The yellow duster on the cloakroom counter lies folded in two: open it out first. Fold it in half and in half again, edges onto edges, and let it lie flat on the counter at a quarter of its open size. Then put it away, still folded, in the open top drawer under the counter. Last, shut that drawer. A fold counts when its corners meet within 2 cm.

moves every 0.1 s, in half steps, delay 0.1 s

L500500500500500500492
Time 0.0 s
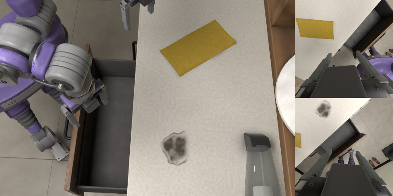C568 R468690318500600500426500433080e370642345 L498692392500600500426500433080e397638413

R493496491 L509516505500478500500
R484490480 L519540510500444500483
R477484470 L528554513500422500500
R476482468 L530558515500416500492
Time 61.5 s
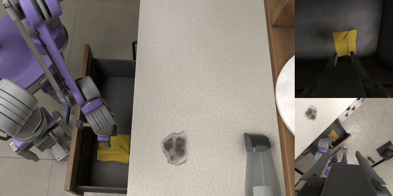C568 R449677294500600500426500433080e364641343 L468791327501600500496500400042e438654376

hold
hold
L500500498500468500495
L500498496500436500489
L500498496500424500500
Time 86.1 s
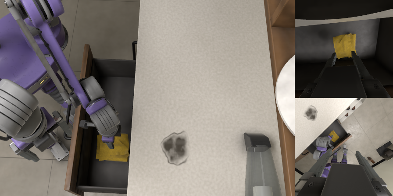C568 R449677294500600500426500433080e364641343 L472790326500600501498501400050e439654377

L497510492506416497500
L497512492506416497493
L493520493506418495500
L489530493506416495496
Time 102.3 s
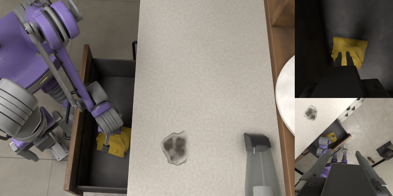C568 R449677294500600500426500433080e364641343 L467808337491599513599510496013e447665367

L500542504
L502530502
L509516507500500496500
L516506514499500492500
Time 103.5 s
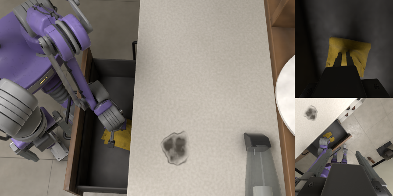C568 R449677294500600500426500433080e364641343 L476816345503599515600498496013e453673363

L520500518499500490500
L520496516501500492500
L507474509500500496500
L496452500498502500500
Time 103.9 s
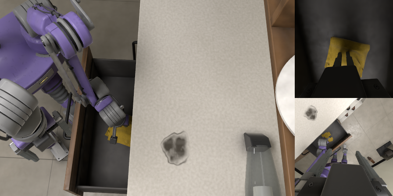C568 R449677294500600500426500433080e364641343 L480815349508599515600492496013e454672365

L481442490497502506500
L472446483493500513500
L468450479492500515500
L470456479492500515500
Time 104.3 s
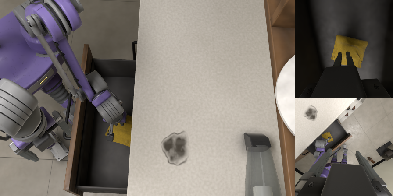C568 R449677294500600500426500433080e364641343 L475803346502599511600498496013e448662371

L480472486493500511500
L491488493
hold
hold
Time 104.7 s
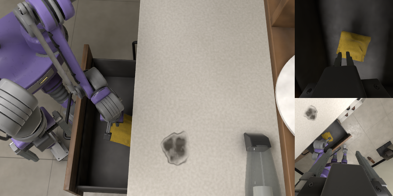C568 R449677294500600500426500433080e364641343 L472798344497600507600504495013e444657376

L500500500
hold
L498502498500502500497
L496516484498512502500
L495532468496524502500
L494538462494530505496
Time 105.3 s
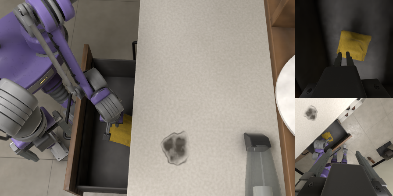C568 R449677294500600500426500433080e364641343 L471800342496600507600504492013e445658375

L494538462494530505500
L494536464494528505500
L494532466494526503500
L496522478496518502500
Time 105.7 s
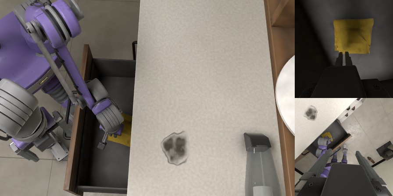C568 R449677294500600500426500433080e364641343 L470808334494600504595507470008e448665367

L499510490
L500502498500502500500
hold
hold
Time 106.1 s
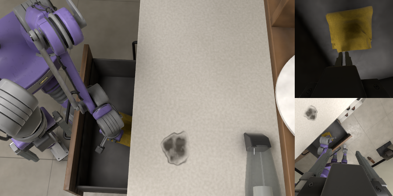C568 R449677294500600500426500433080e364641343 L470811331494600503592507462008e449668365

hold
L492510505500500504500
L485518508503500508500
L487522507503500508500
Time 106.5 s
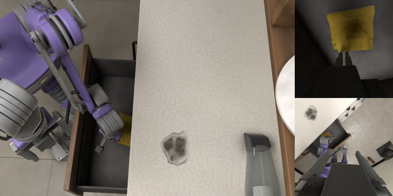C568 R449677294500600500426500433080e364641343 L468812332492600503592509462008e449669365

L492520503
L498518502
L498516500
L494510503500500504500
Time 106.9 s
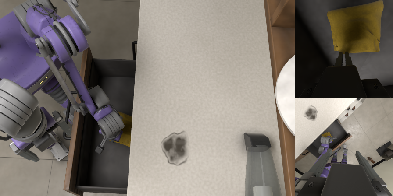C568 R449677294500600500426500433080e364641343 L467816333489599504592511462008e451673362

L488504505503500506500
L485504508503500508500
L483506506503500508500
L485504508503500508500
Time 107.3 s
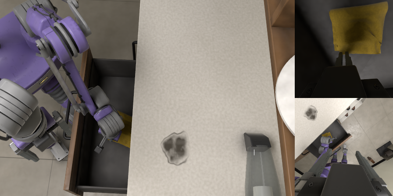C568 R449677294500600500426500433080e364641343 L465816334486599505591515462008e451673362

L485504508503500508497
L490506505503500506500
hold
L498504500500500502509
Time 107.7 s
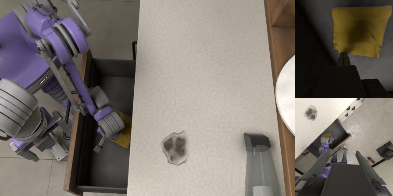C568 R449677294500600500426500433080e364641343 L463816335482598507591519462000e451674362

hold
hold
hold
hold
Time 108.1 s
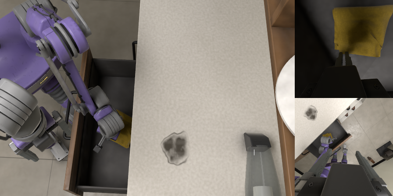C568 R449677294500600500426500433080e364641343 L462816335482598507591520462007e451674362

L502482500
L502460502500498500500
L507452513504488496500
L515456527505478491505
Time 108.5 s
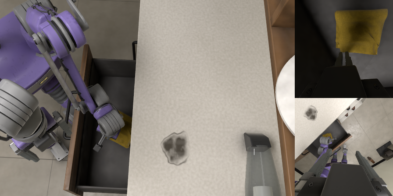C568 R449677294500600500426500433080e364641343 L463811335482598508591519464008e450670364

L520460536507474487500
L522464540509472487504
L522466540509470487500
L520470534507474489500
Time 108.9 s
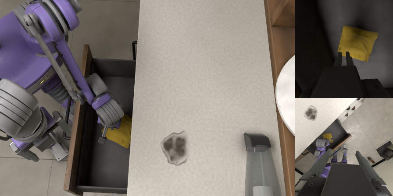C568 R449677294500600500426500433080e364641343 L467802343489599510598513484012e447661371

L513482523505484493500
L507492511504492496500
hold
hold
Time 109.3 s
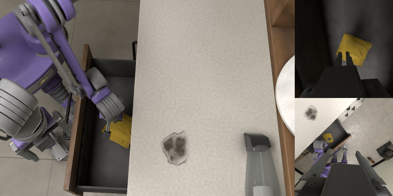C568 R449677294500600500426500433080e364641343 L470799347492599512600508495012e445657375

hold
L508516517508500497500
L516534535517500494500
L521542542521500494500
L521540542521502494500
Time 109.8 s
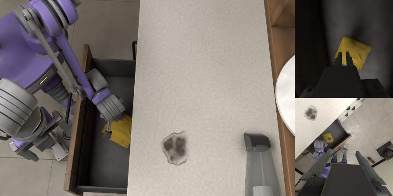C568 R449677294500600500426500433080e364641343 L471802351495598518600506496012e447660373

L516540536519502494500
L511542527514500497500
L506538515508500497500
L505530506
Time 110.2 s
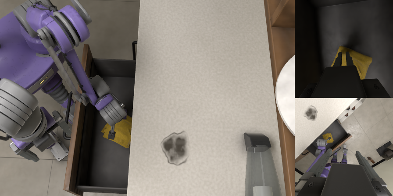C568 R449677294500600500426500433080e364641343 L475811359498595531600503496012e453670366

L505516506504500498500
L505504512508500497500
L507500513508500497500
L509498513508500497500
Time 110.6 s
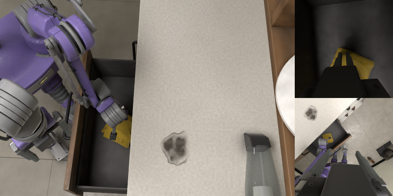C568 R449677294500600500426500433080e364641343 L476815361500594535600501496012e455674364

L509498513508500497500
L507496511506500497500
L501476506502500498500
L495452494496500500500
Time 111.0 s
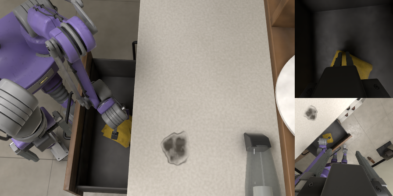C568 R449677294500600500426500433080e364641343 L478815363502592539600500496012e455675364

L487450473486500503500
L479460456479500506500
L476466444473500509500
L476468442471498509500
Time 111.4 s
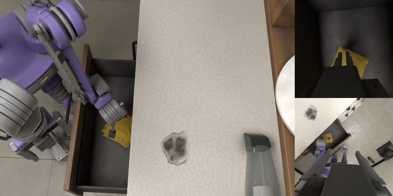C568 R449677294500600500426500433080e364641343 L475805358500595531600501496012e450665370

L476468444473498509500
L479472450475500509500
L486482467483500506500
L494492485
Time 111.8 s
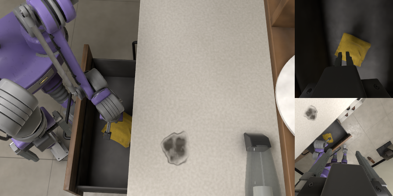C568 R449677294500600500426500433080e364641343 L470798346493599512600507495012e445657375

hold
L500500498498500500500
L500500500
hold
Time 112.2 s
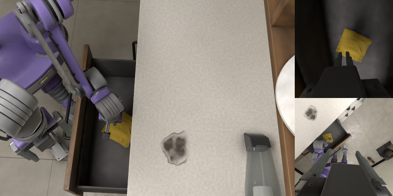C568 R449677294500600500426500433080e364641343 L469797344492599508600508495012e444656376

L500502504502500500500
L506518521512500499500
L512536541520502498500
L516542551526502497500
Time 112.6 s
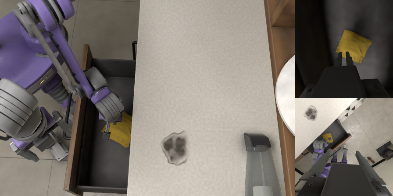C568 R449677294500600500426500433080e364641343 L470799346493599511600508496012e445657375

L516542551526502497500
L513544543522502498500
L510546533518500498500
L506542519512500499500
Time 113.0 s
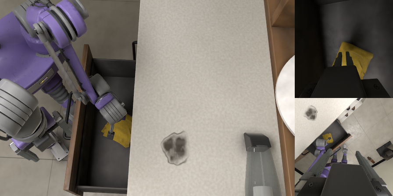C568 R449677294500600500426500433080e364641343 L473808356495596528600507495012e451667368

L503534508
L500518502
L500506502
L503500506504500498500
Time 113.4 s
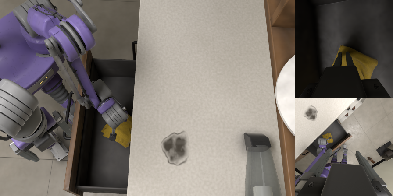C568 R449677294500600500426500433080e364641343 L474815359495594533600507495012e455674364

L505500510506500497500
L505500512506500497500
L505500512506500497500
L505498512506500497500
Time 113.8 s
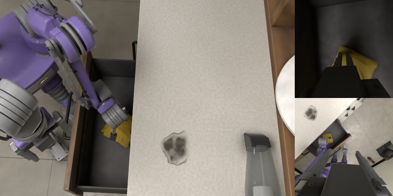C568 R449677294500600500426500433080e364641343 L474815361497593536600505496012e455675364

L505498513506500497500
L505498513508500497500
L505500512508502497500
L507498509506502497500
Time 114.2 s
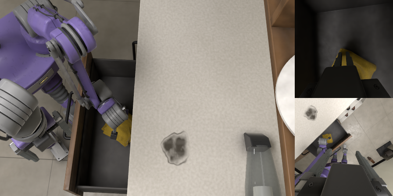C568 R449677294500600500426500433080e364641343 L476815364499591540600503496012e456676363

L507498509506500499500
L505496510
L501492506502500498500
L496470498498500498500
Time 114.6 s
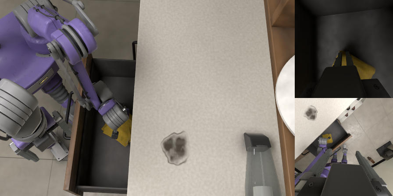C568 R449677294500600500426500433080e364641343 L477815366500590544600503496012e456676363

L493450487494500501500
L489452469484500504500
L483464450474498505500
L479468440469498507500
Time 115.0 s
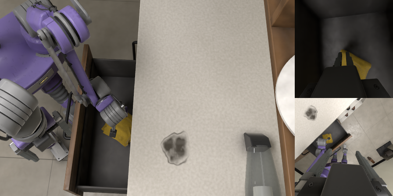C568 R449677294500600500426500433080e364641343 L475806363499592539600503495012e452668368

L479470438469498507500
L479470440470498505500
L482474446472500505500
L488482465480500504500
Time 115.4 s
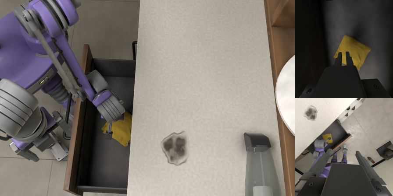C568 R449677294500600500426500433080e364641343 L471800350494598518600506496012e446659374

L496492482
L499498494496500500500
hold
hold
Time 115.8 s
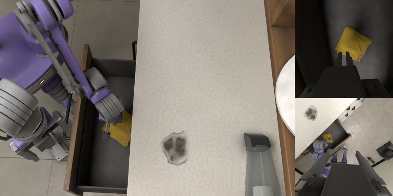C568 R449677294500600500426500433080e364641343 L469797344493599509600508495012e444656376

hold
L488524499501500508500
L476546501501500514500
L472554499501500514500
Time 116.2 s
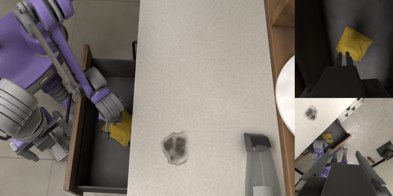C568 R449677294500600500426500433080e364641343 L468799345491599509599510495012e445658375

L474552499501500514500
L482548500501500510500
L494542501
L498534500
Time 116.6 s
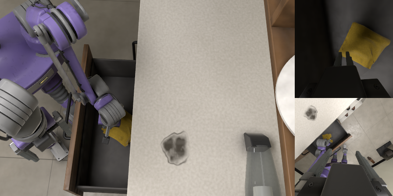C568 R449677294500600500426500433080e364641343 L463810344482598510598519495012e451668367

L502526500
L510514499502500496500
L518504496501500492500
L522502496499500490500
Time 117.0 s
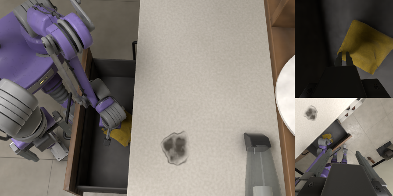C568 R449677294500600500426500433080e364641343 L464816344482598510598518495012e454673364

L524502495499500490500
L524502495499500490500
L523502493499500488500
L523502493499500488500
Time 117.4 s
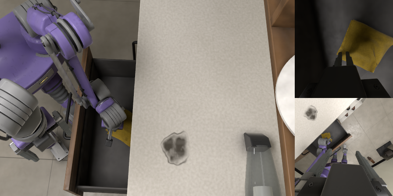C568 R449677294500600500426500433080e364641343 L468816344489599509599512495012e453672365

L523502493501500488500
L525502493501500488500
L521498494499500490500
L513480495499502494500
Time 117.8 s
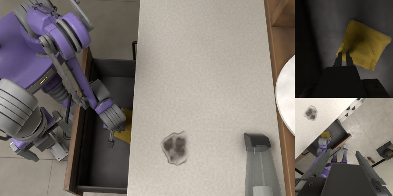C568 R449677294500600500426500433080e364641343 L473816342497600509600503495012e453672364

L505462493498508498503
L496464484494530501500
L491480475490550501503
L489490469490556503500
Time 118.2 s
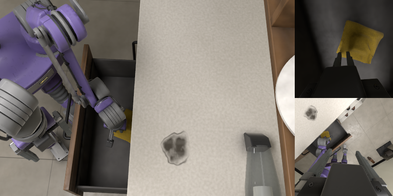C568 R449677294500600500426500433080e364641343 L475810340500600507599501485015e450667367

L491492473490552503500
L494496483492536503500
L497498492496516500500
hold
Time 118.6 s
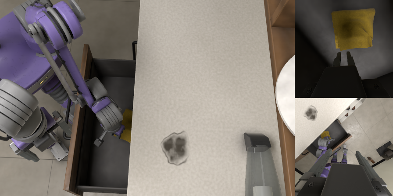C568 R449677294500600500426500433080e364641343 L473809335500600500587501451018e448665368

L500500500500502500500
hold
hold
L502516504
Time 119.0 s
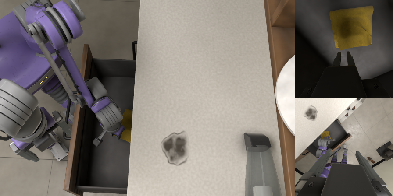C568 R449677294500600500426500433080e364641343 L473809335500600500586500449018e448665368

L505530508
L505532508
L503528506
L500524502
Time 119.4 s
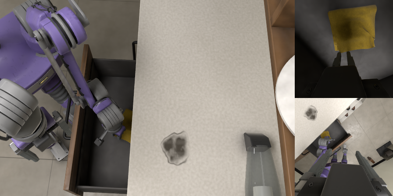C568 R449677294500600500426500433080e364641343 L473813336500600500586500449018e451669365

L500518500
L500510500
L500506500500500500493
hold
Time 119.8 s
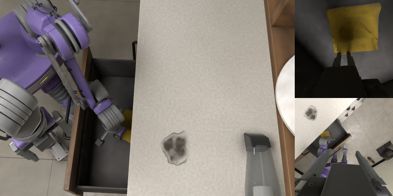C568 R449677294500600500426500433080e364641343 L473817336500600500586500449018e452672364

hold
hold
L500506500500500500496
hold
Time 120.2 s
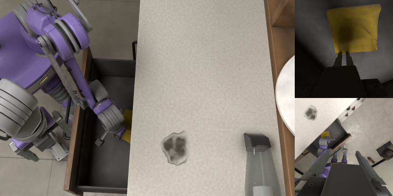C568 R449677294500600500426500433080e364641343 L473817336500600500586500449012e452672364

hold
hold
L500506500500500502495
hold
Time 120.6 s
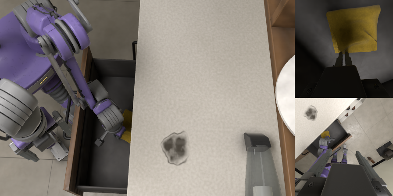C568 R449677294500600500426500433080e364641343 L473817336500600500586500449002e452672364

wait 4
L500502500
L500486502
L498472504
L498476504
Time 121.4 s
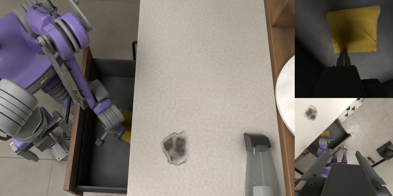C568 R449677294500600500426500433080e364641343 L473815336500600500586500449002e452671365

hold
hold
hold
L498488504
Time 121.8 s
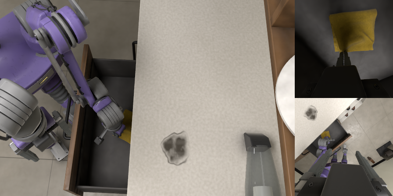C568 R449677294500600500426500433080e364641343 L473812337500600500586500449002e451668366

L497478508502500502500
L489484513505500506500
L483498514505500508500
L485512510503500506500
